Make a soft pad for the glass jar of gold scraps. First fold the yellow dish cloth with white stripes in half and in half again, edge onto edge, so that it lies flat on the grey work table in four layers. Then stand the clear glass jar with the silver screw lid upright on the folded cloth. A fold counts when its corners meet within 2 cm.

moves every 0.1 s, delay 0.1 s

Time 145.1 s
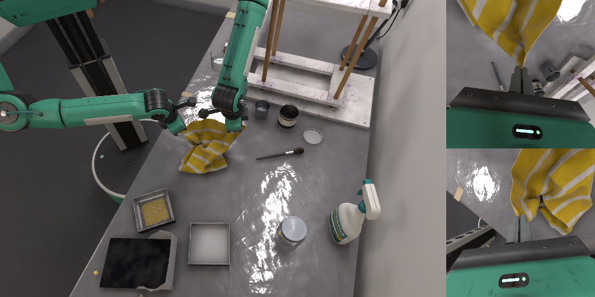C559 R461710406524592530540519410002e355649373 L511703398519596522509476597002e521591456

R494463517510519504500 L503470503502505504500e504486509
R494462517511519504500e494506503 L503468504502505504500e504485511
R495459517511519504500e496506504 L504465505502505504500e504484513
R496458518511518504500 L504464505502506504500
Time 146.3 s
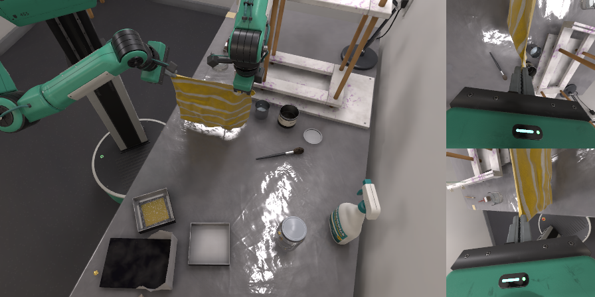C559 R459663424534582545476554420002e355651375 L517663403509597525532474591002e525574474

Re502502503
hold
L498499501
hold
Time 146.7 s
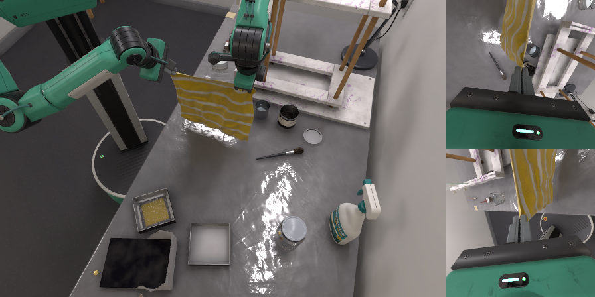C559 R459663424534582546476555420002e355652376 L517663403508596525532474591002e525574474

hold
hold
hold
hold
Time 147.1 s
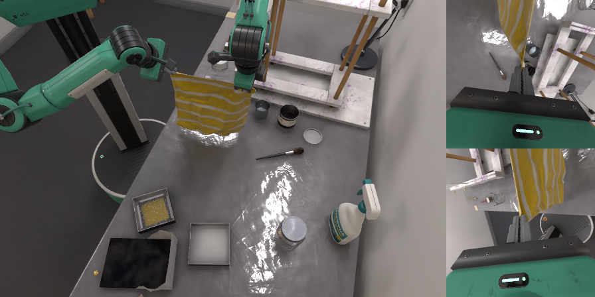C559 R458663424534582546476554420002e355652376 L517663403509596525532474591002e525574474

hold
hold
hold
hold
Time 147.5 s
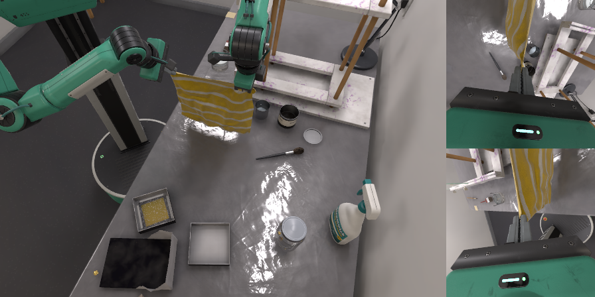C559 R458663424534582546476554420002e355652376 L517663403509596525532474591002e525574474

hold
hold
hold
hold
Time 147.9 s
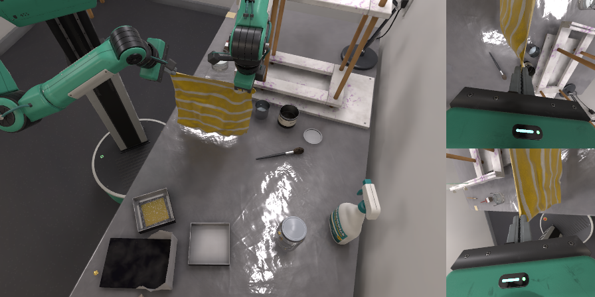C559 R458663424534582546476554420002e355652376 L517663403509596525532474591002e525574474

hold
hold
R496507494 L497506494501501499500
R493515487500500501500 L494515487502501499500
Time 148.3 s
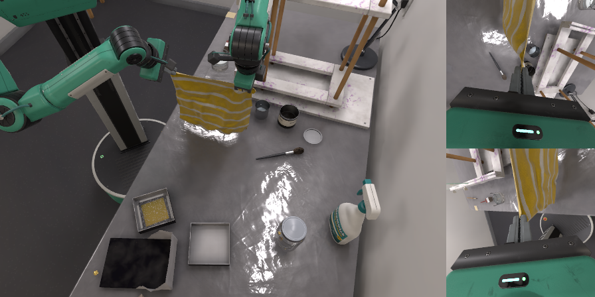C559 R458663424534582546477554419002e354652376 L517663403509596525532473591002e525575473

R490521481 L491521480502501499500
R488523477499500501500 L490523476501500499500
R488523476498500501500 L489522476501500499500
R488523476497500501500 L489522476e490510463
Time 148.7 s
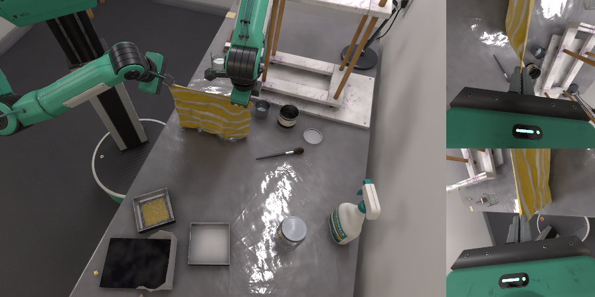C559 R455674414533583544476553419002e348653373 L513674393510595529532470590002e523579459

R488522476497500501500 L489521475500501499500
R488522474497500501500 L489520474
R487520473497501502500 L488520473
R487519472497501502500 L488519472
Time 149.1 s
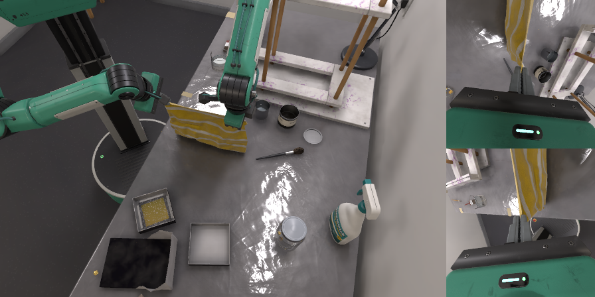C559 R451683404532585541475549417002e341654370 L510683383510595529533469589002e517584445

R487518472496500502500 L488518471
R487517472496500502500 L488517471498500500500
R487516471495500502500 L488515471497500500500
R487515470495500502500 L487514471496500500500
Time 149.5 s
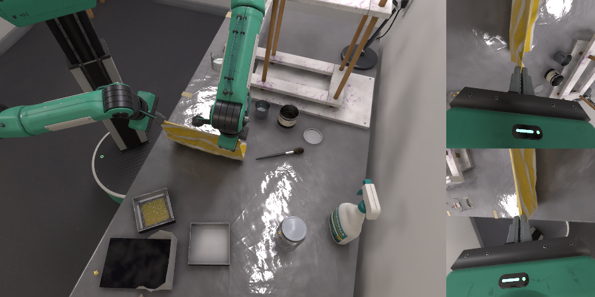C559 R446691392530588536473544414002e336652366 L505691370510595528533470590002e511591433

R486514470495501502500e491498494 L487513471496501500500e480513474
R486513469494501502500e491498495 L487513470496501501500e478514474
R486513469494501502500 L487512468496500501500e477516475
R486512468494500502500 L487512469496500501500e476518476
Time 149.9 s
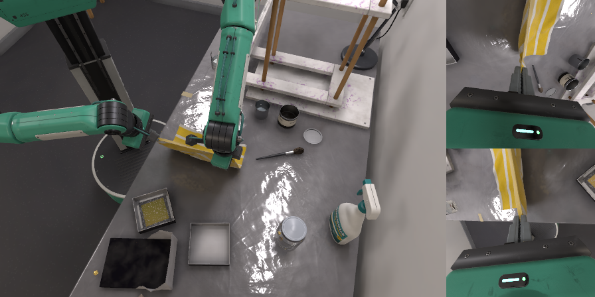C559 R441698377528592528471536411002e332651364 L500698355508597523533476591002e503597423

R486512469494500502500 L486511469496500501500e474517476
R486511470494501503500 L487510470496500501500
R488508475495501502500 L489509475496500501500
R491506480496500502500 L491506481496501500500
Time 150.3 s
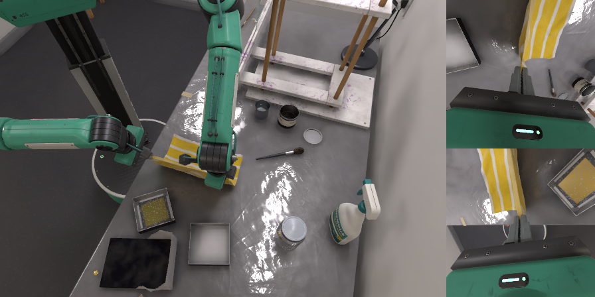C559 R437703365525594521470529409002e329649361 L495703344506598519533480592002e493603414

R495503490 L495502491
L498499498499500500500
R499499501
hold
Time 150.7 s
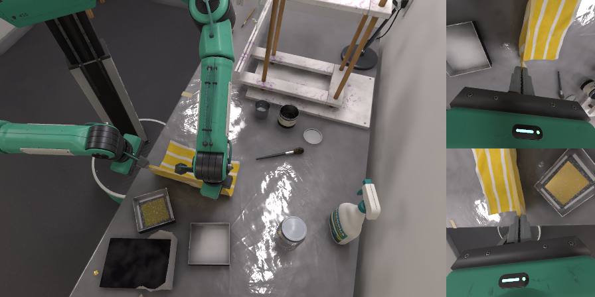C559 R435704361524595519470526408002e329649360 L494704340506598516534483593002e491604413

hold
hold
R501502511497502501500 L501502508499501500500
R504506521494503502500 L503506516498502500500
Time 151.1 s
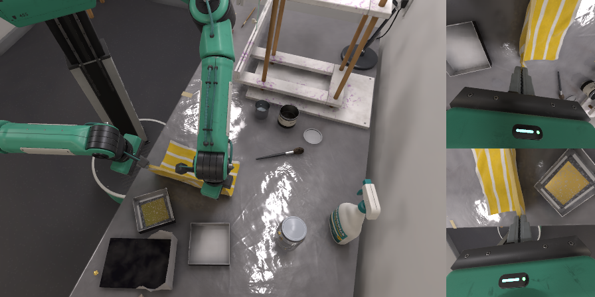C559 R436705362524595517468524408002e329649361 L494704340506599516534483592002e492604414

R507511528493503503500 L506510522498502501500
R508514529493502503500 L507513524498502501500
R508518529493502503500 L507517524498502501500
R507519527493502503500 L507519524498501500500
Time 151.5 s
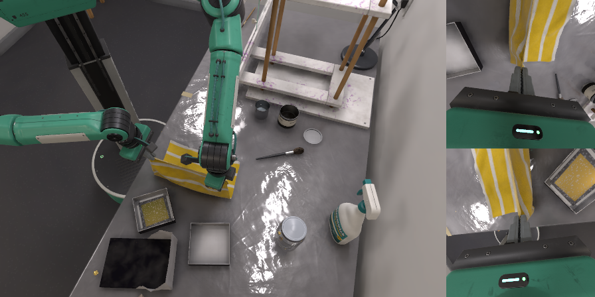C559 R440712375520598505464512408002e334652366 L497711351505599513537486592002e499605421

R506520526493502503500 L507520524498501500500e509507514
R505521525493501503500 L506520524498501500500e508507513
R505522525493501503500 L506521524498500501500e507509514
R505522524493501503500 L506521523498500501500
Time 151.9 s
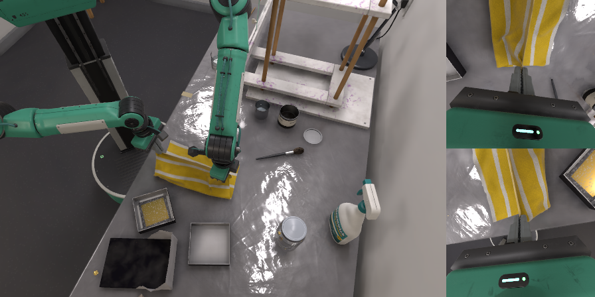C559 R442720384517598496462502408002e340656373 L499720360504599510538489592002e504608428

R505518521494501502500 L506517519
R503515516496500502500e514502508 L504514515498500500500
R501508508498500501500e510498502 L502507508
R499502502 L500502503
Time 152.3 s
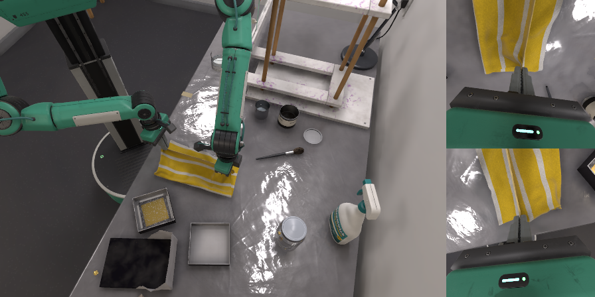C559 R444726391515598489461495408002e346657377 L502726366503600508538491592002e506611433

hold
R497500500
hold
hold
R501504507497500502500e511496500 L501504507
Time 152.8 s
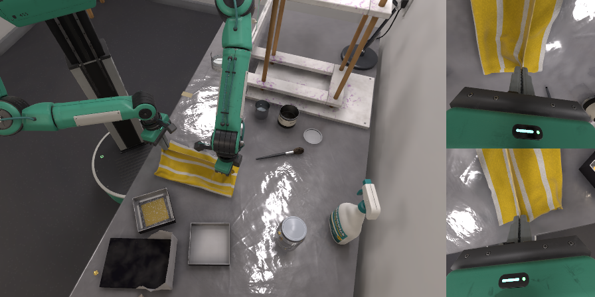C559 R444726391515598489461496408002e346657377 L502726366504600508538491592002e506611433

R503510513495500503500e520492501 L504509514499501500500
R504513517494501504500e525490503 L506512518498501501500
R504512516494501503500e525490505 L506511517
R504510515496500502500e523490504 L504510515
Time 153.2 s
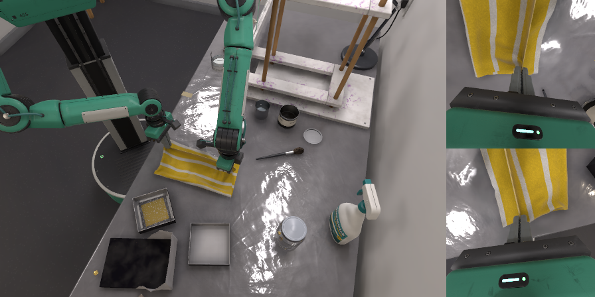C559 R446732397511598481461486409002e355654378 L504731372502600506538493592002e508613437

R503508512497500502500e520491504 L503508513499500500500
R501506509e515495505 L503506510
R501504509 L502504508
R500502506500500500500 L501501505
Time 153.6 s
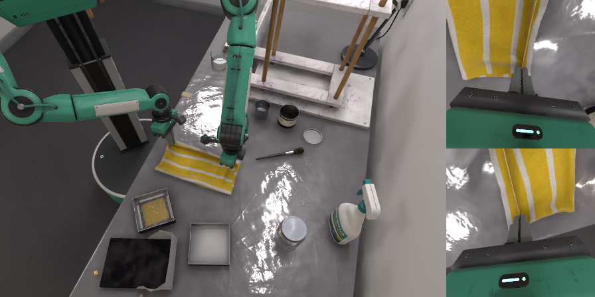C559 R448734401509597478461483409002e360652380 L505734376502600506538494592002e509614440

R499500503499500500522 L500499503499500500522
hold
R499499502500500500500 L499499502
L499499502
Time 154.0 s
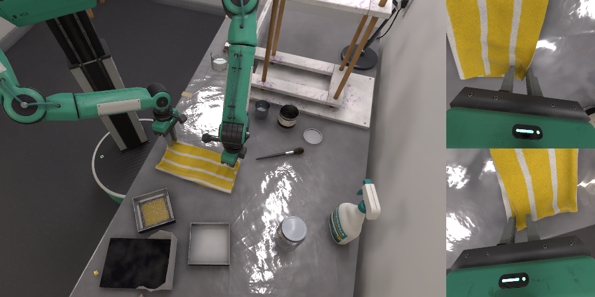C559 R448735402509597477461482410024e361652381 L506734377502600505538495592024e509614441

R500499503 L500499503
R501498504 L500499505
R501498506 L501500508
R501497507 L503501510
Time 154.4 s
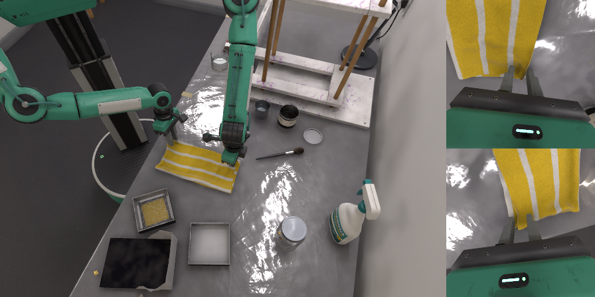C559 R449735404509597477461482410024e362652382 L507735379502600505538495592024e510614443

R502496507 L503502511
hold
L499499503
hold
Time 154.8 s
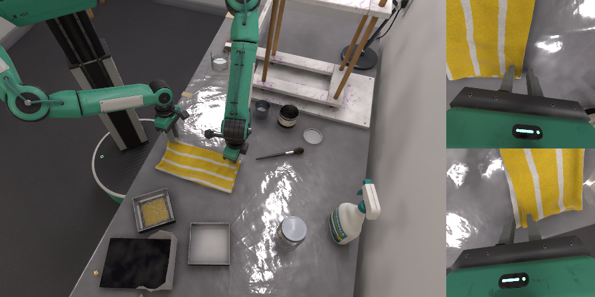C559 R450734406509597477461482410024e362652383 L508736382502600505538495592024e511614444

hold
hold
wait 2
L499499501
hold
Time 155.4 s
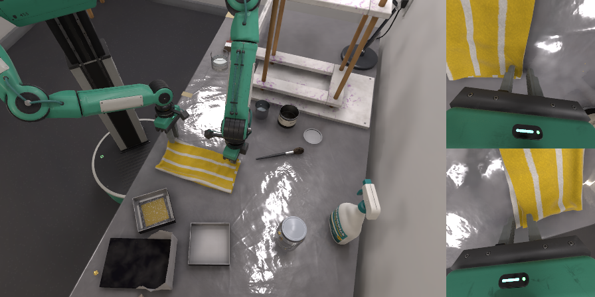C559 R450734406509597477461482410024e362652383 L508736382502600505538495592024e511614444

hold
hold
R500489501 L499489501501500499500
R499479501500501500500 L499478502503499499500e504486498
R497470498502504499500 L495468502504496498500e505480495
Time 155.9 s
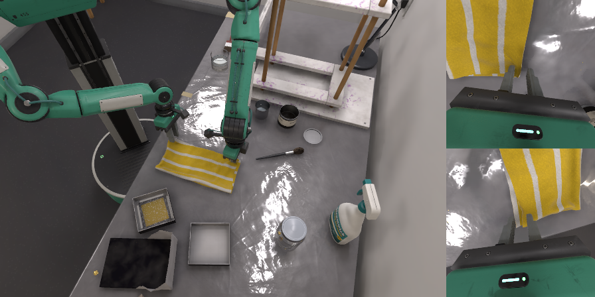C559 R450728406509597478460483410024e362651381 L508730383503600507537492593024e512611445

R494467492503508498511 L489465502506492496511
R489474482506515496500 L481470504504484495500
R484485475509522495500 L473479506501477495500
R482494471511525495500 L470487508499474496500
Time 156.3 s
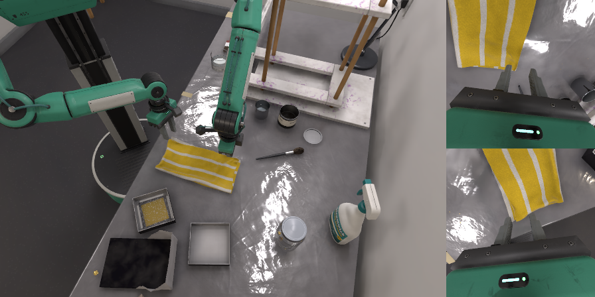C559 R446720399509598484442492419035e354650374 L501720384506599513516487598035e514603444

R483497471511526495500 L468490508498474496500
R483499472511527496500 L469492508497473496500e500498498
R484500472511527497500 L469494508497473496500e499499497
R484501474511526498500 L467495509497474497500e498503497
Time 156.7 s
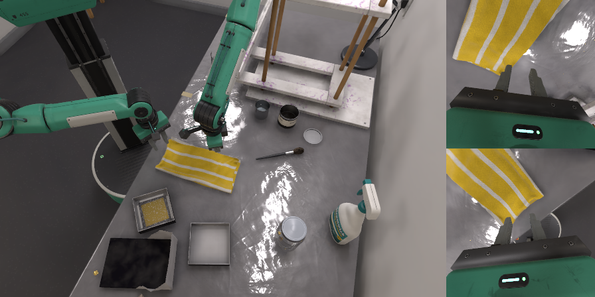C559 R439719385511599498413509452035e342654370 L486716387507599511472491596035e515602444

R485501475511525499500 L466497510497474497500e497506497
R487502479511526500500 L464500511497473497500e496508496
R489503482511526501500 L462502512497473497500
R491504486512526501500 L459505514497473496500
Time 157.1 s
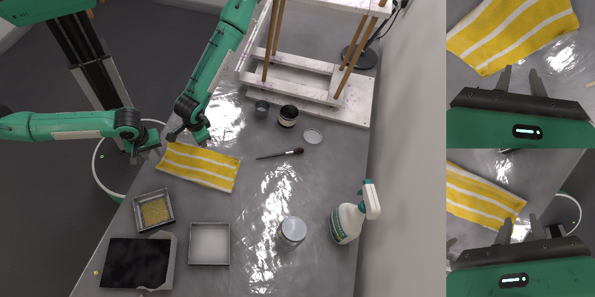C559 R435720377512599509402513485035e335656370 L473717391507599510441496581035e514605443

R492505489512526502500 L457508516498473496500
R494507494511525503500 L453511518498474497500
R497507499511524503500 L452514519498475497500
R500507503509520503500 L457514518498479497500
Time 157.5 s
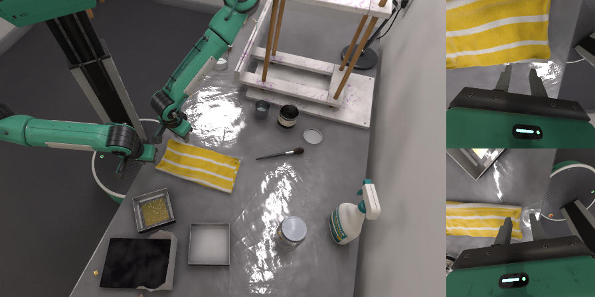C559 R433724373513597522403508524035e333659374 L454721398508599511415501553035e509615440

R501506505507516503500 L465512515498483497500e485521491
R501503504504509502500 L479507509499490499500
hold
L499500500500500500500
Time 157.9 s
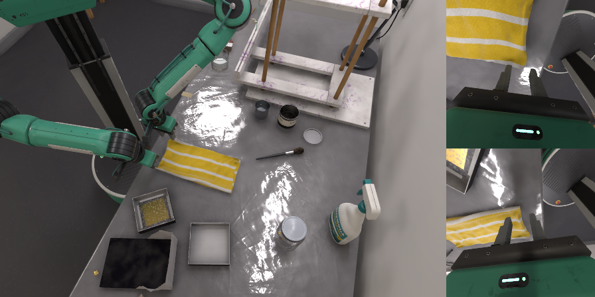C559 R433725375514595526408503539035e334661376 L444725402508599511408504538035e505620438

R499499501
R499500501
R501505500499499499500
R503510500498498499500
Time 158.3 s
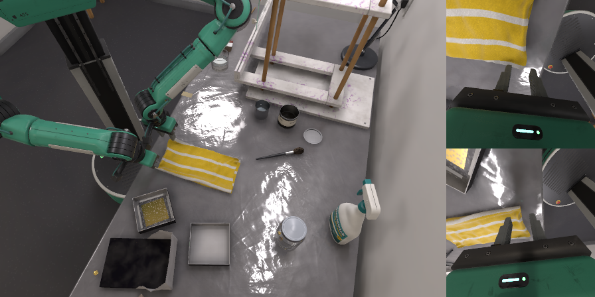C559 R434726375514596526408503538035e334661376 L444725401509599511408504539035e505620438

R504512500498497499500
R504512500498497499500
R503512500
R501510501499499499500
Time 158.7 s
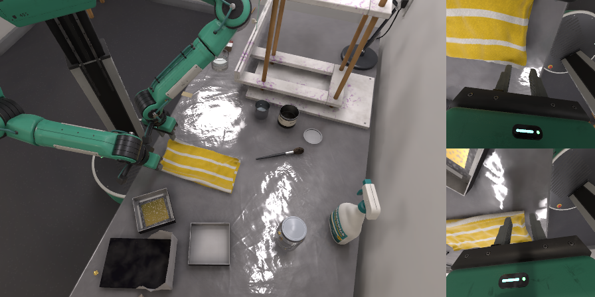C559 R436732374514596524406505535035e338661378 L444725401508599511408504539035e505620438

R499507502
R499505504
R500503505
R501503505
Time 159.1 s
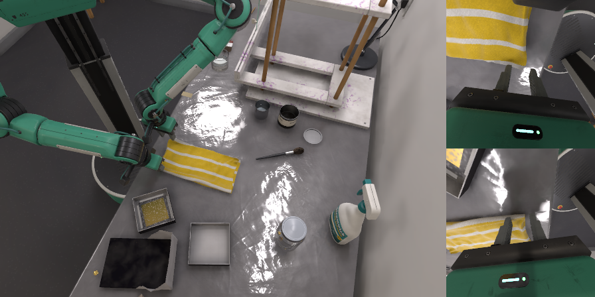C559 R436735376515596524406506534035e338661379 L444725401508599511408504539035e505620438

R502503505
R502504505
R500505504
R499505503
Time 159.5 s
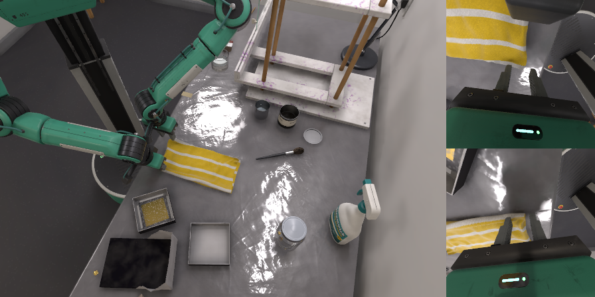C559 R437737377515596524406506534035e339662380 L444725401508599511408504539035e505620438

R499503502
hold
hold
L496510495494498505500
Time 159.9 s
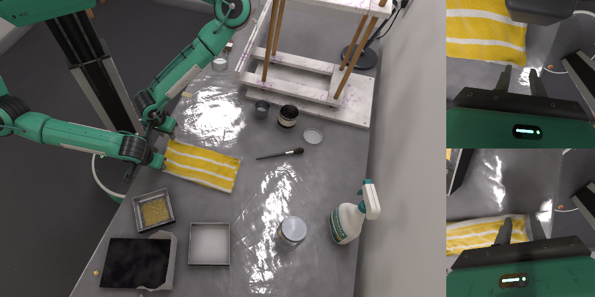C559 R437737377514596524406505534035e340662380 L444725401508599510408503538035e505620438

L494520490488496509500
L495522492489496510500
L496518494492498508500
L497514496495500505500
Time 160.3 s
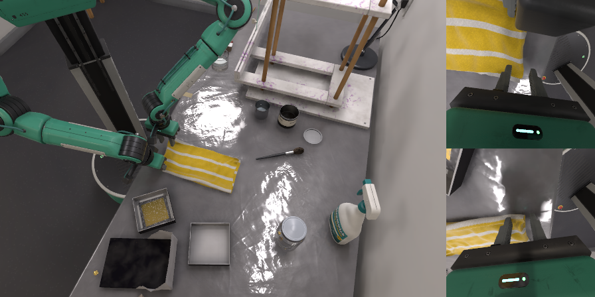C559 R437737377514596524406505534035e340662380 L443734398496600497406497534035e506626445

L498510499
L499506502
L500504503
L502501505501500499500
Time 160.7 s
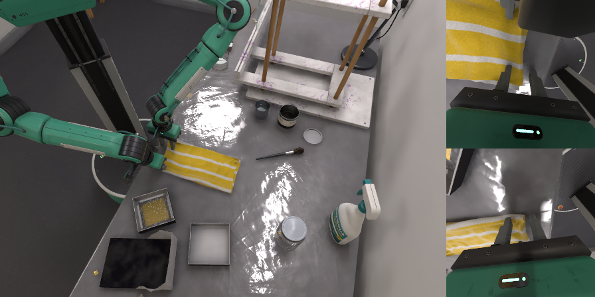C559 R437737377514596524406505534035e340662380 L442737398494600495406497535035e505627446

L503501508503500498500
L503501509505500498500e499497494
L503501509505500499500e499496494
L503501507504500499500
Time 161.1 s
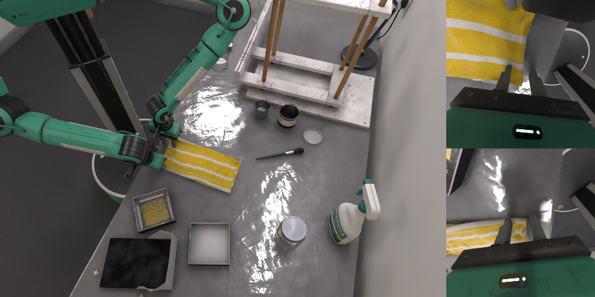C559 R437737377514596524406505534035e340662380 L444737401496600500406497535035e505626445

L502501507503500499500
L501501505
hold
hold
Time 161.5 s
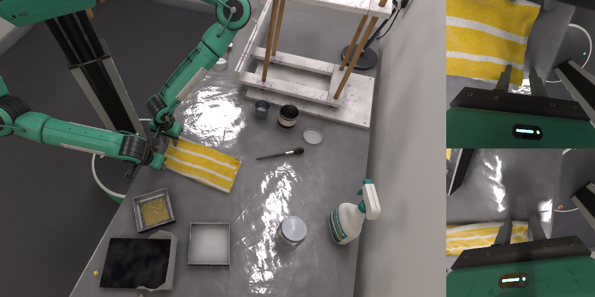C559 R437737377514596524406505534035e340662380 L444737402497600502406497535035e505626445

hold
R498496501500502502500
R496491501500504505500
R497489502500504507500
R497491504499504508500
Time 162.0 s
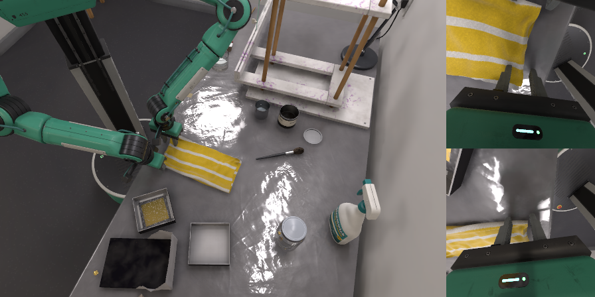C559 R436735378510597523407501537035e341661380 L445737402497600502406497535035e505626445

R499497506498502507500
R500503507497500505500
R501506507497500503500
R501506507497500501500
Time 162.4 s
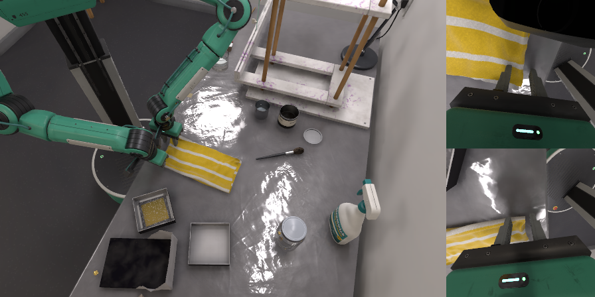C559 R436735380502598520408494539035e345660381 L445737402497600502406497535035e505626445

R501506505
R500506503
R499504502
R498505501
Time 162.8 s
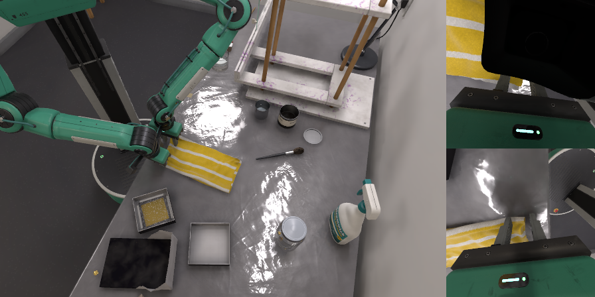C559 R437737382502598518408495540035e346660382 L445737402497600502406497535035e505626445

hold
hold
L500501503
L501500504502499500500
